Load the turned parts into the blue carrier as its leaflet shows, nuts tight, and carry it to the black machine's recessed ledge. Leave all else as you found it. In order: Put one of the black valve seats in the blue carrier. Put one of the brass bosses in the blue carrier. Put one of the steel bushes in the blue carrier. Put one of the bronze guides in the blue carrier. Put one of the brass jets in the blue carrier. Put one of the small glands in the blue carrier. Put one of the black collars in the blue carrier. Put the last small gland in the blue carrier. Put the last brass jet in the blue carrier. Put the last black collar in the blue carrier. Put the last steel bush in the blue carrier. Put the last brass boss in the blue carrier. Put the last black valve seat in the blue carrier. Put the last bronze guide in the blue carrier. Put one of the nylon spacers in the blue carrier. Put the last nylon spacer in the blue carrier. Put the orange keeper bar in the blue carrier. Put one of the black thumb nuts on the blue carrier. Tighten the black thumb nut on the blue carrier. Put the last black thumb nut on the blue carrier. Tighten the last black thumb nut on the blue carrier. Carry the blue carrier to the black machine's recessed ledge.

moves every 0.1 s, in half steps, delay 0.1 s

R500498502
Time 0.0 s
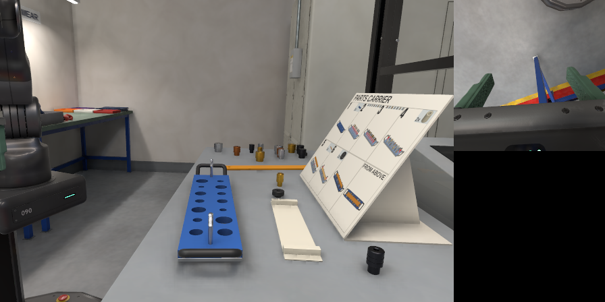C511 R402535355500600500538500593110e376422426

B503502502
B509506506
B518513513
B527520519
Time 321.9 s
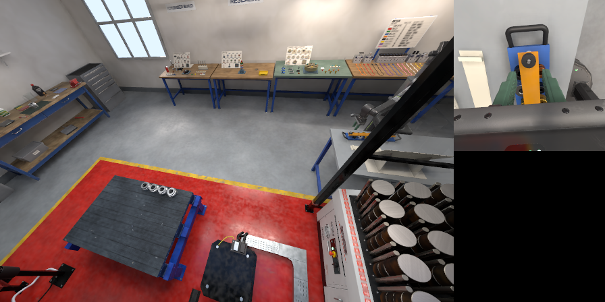C550 R790799539500600500515500599037e872699551

hold
B497497502
B494493505
B490489508
B487486511
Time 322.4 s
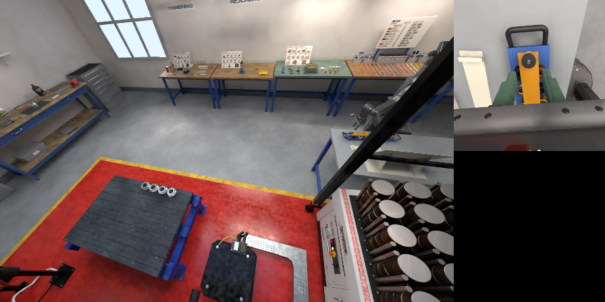C550 R789799539500600500515500599037e872699552

B484483513
B480480516
B477476519
R503498501 B474472521
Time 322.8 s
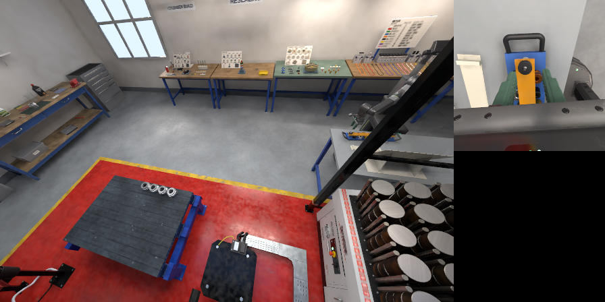C550 R786799542500600500511500599037e868699558

B472469523
B469466526
B467463528
B464460530
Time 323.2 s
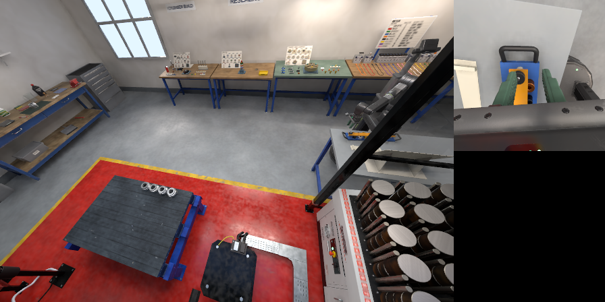C550 R780799546500600500504500600037e860699568

B462458532
B460456533
B458453535
B456451537
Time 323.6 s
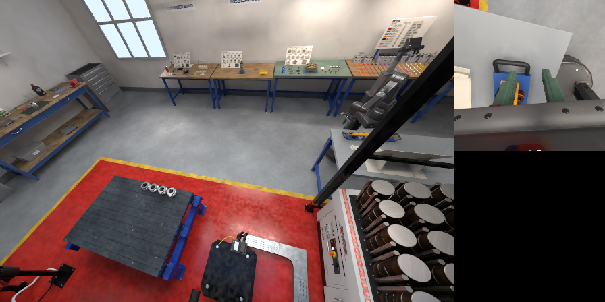C550 R771799552500600500495500600037e849699581

B454449538
B453448539
B452446540
B452445541
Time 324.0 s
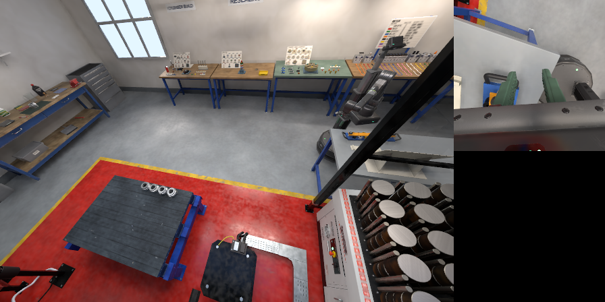C550 R759799558500600500483500599037e833699596

B451444542
B450444542
B450444542
B450444542
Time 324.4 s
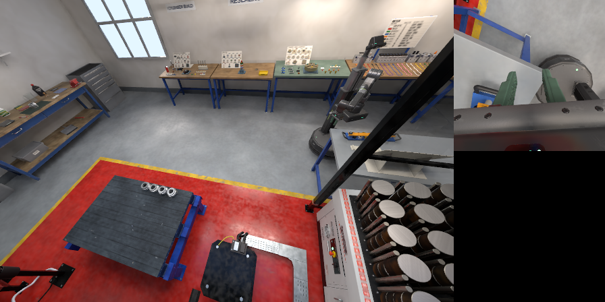C550 R745799562500600500471500596037e814699609

B450443543
B450444542
B451445541
B452446540
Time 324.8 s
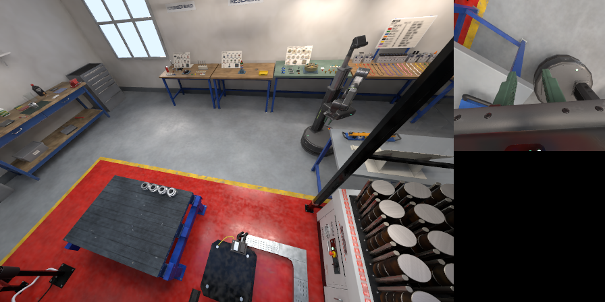C550 R731799565500600500459500591037e794699621

B453447540
B454448539
B455450538
B457452536
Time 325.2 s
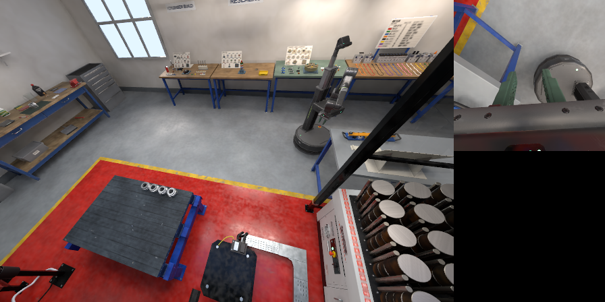C550 R718799566500600500448500586037e773699629

B459454535
B461456533
B463459531
B465462529
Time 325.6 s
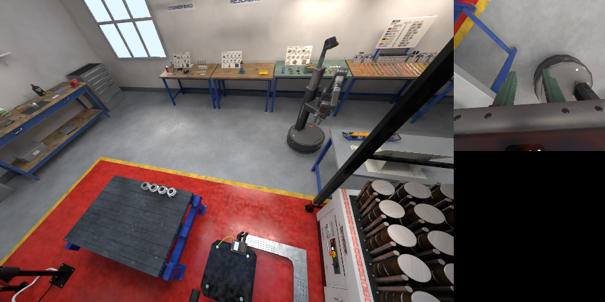C550 R706799566500600500440500580037e754699634

B467465527
B470467524
B473470522
B476474520
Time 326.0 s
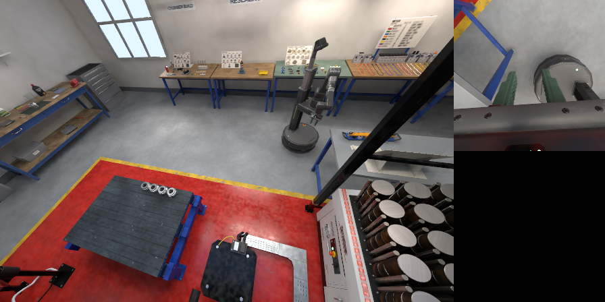C550 R696799565500600500433500575037e739699636

B479478518
B483481515
B486484512
B489488509
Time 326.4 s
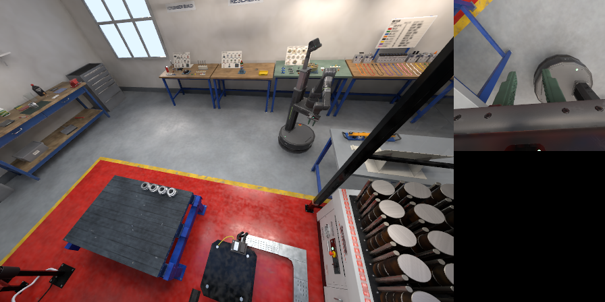C550 R691799564500600500429500571037e730699637

B492492506
B495495503
hold
hold
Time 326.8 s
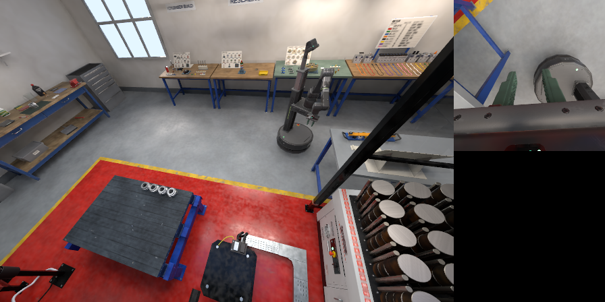C550 R688799563500600500428500569037e726699638

hold
R506474500
R518450498500496500500
R552452490500490500500
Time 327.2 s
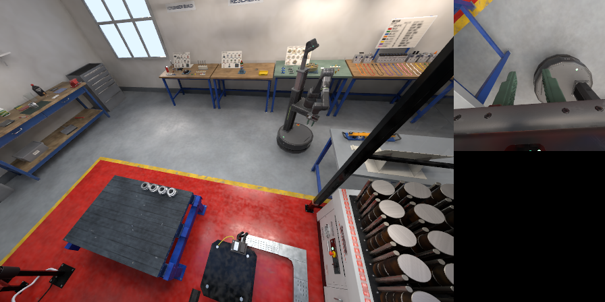C550 R688797563500600500428500569037e726699638

R585472477500484500500
R604488470500480500500
R609496471500478500500
R609498471500478500500
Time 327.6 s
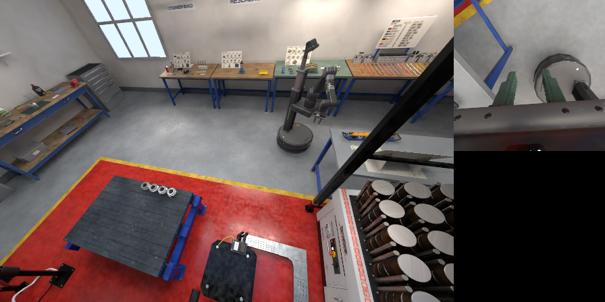C550 R701790559500600500422500563037e733697640

R609498471500480500500
R609498471499480498500
R609498471499480498500
R607500473500480500500
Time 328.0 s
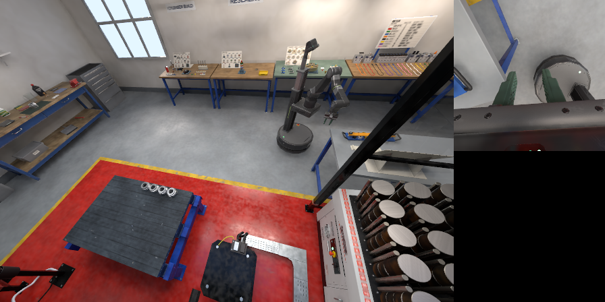C550 R728790552500600500412500548037e743698637

R607500473500480500500
R609498471499478498500
R607502472499478498500
R599522474499480498500
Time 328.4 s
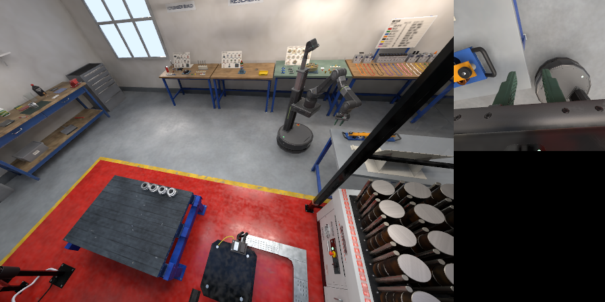C550 R751790545500600500406500534037e753702633

R588544478499480498500
R557566488500484500500
R528574494498488501500
R508564499497492499500
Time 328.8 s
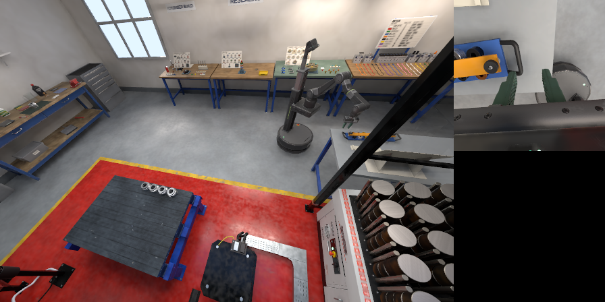C550 R769799540500600501402499520037e762709627

R501546504
R499524504
hold
R501498502
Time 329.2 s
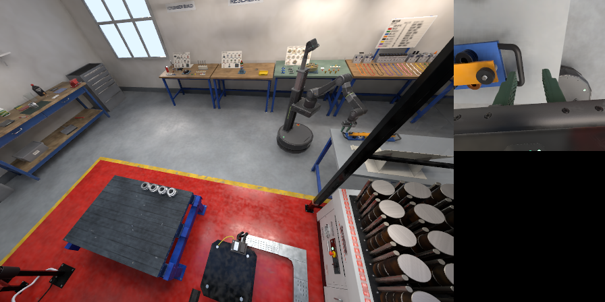C550 R770810540500600500401500516037e763712624

hold
R503500503
R515514505
R528532507
R525550506
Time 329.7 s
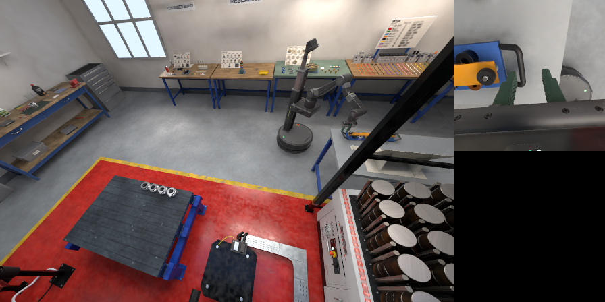C550 R772812540500600500401500516037e764712623

R515558505500498500500
R506552504
R501536504
R501518502
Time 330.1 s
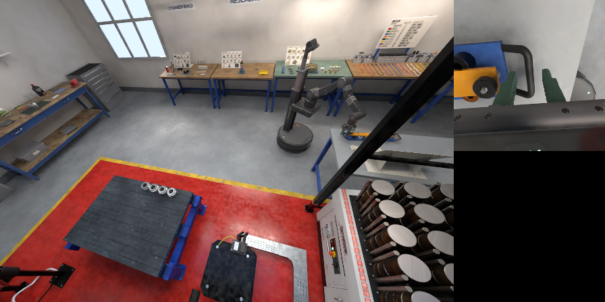C550 R775823541500600500401500516037e767717620

R501504502
hold
hold
R501498502500500500462
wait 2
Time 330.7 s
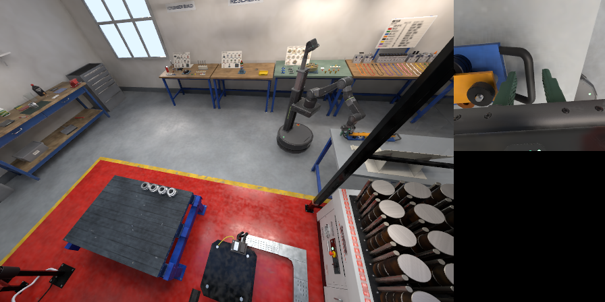C550 R776826541500600500401500516037e767718619

hold
hold
R501496502
R501496504500502500500
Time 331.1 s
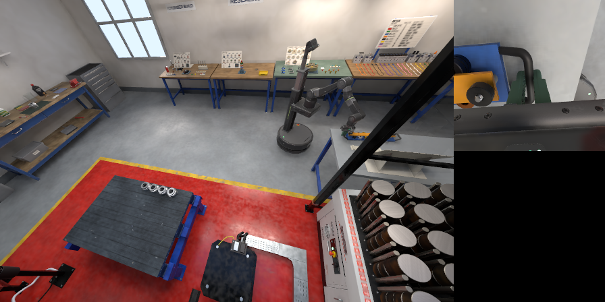C550 R775826541500600500401500515011e767718619

R504496516500506500500
R507494531500510500500
R513492546500514500500
R514490550500516500500
R514490550500516500500
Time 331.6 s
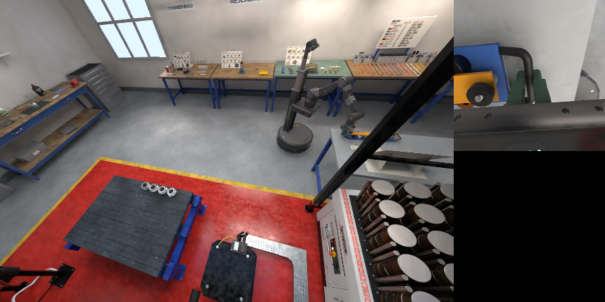C550 R776826545500600500402500520011e768715622

R514490550500516500500
R513490548500516500500
R512490549500516500500
R509490543500516500500
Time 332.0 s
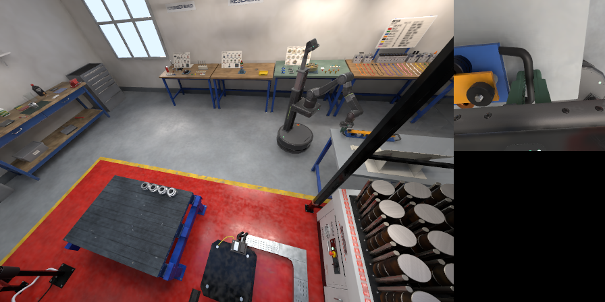C550 R779826555500600500404500529012e769710628

R505492537499514498500
R502492523500510500500
hold
hold
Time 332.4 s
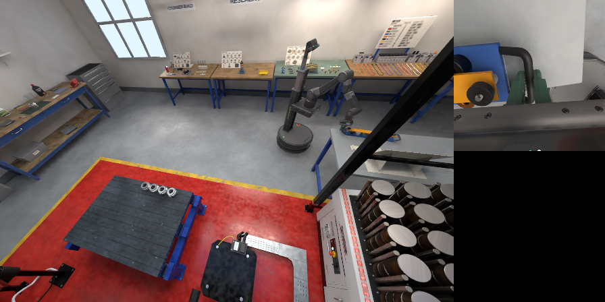C550 R781826561500600500406500535012e769706632

hold
R499498503500500500500
hold
R499498503
